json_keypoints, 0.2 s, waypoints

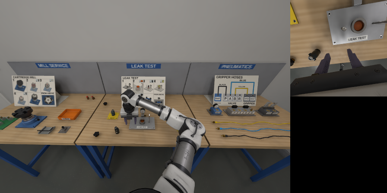R 716 100 84, 1 1 -100, 7 -100 -1, 52. Base. Head 0 34. Camera 259 0 620, 82 0 -57, 0 -100 0
{"arm": {"points": [714.9, 99.1, 203.8, 713.2, 136.1, 84.2, 718.1, 64.5, 83.5]}, "base": [0.0, 0.0, 0.000], "head": [0.000, 0.602]}

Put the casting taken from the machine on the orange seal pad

{"arm": {"points": [707.0, 151.1, 211.8, 702.7, 187.8, 92.2, 712.6, 116.8, 91.5]}}
